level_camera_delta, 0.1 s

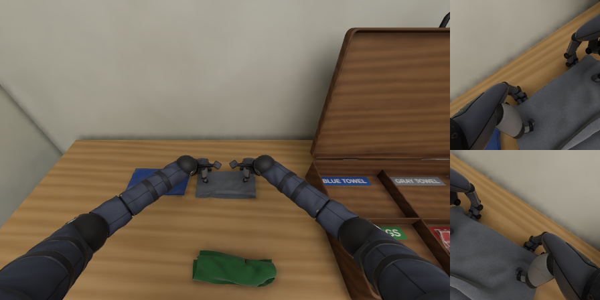R 86 670 500, -15 99 -3, -4 2 100, 35, tips 16 26 123, 23 77 125, 6 76 124, -9 40 61, -21 40 55. L -80 670 497, 15 99 -3, -6 -2 -100, 36, tips 16 -24 124, 24 -74 125, 6 -76 124, -9 -40 61, -21 -39 56. Base. Head 0 45. Camera 687, 0 71 71, 100 0 0

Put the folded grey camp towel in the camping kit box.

R500500497500500500495t500501500i500496500m500497500r500500497l500500499 L500500497500500500497t500500501i500502500m500502500r499500498l500499498 B500500500
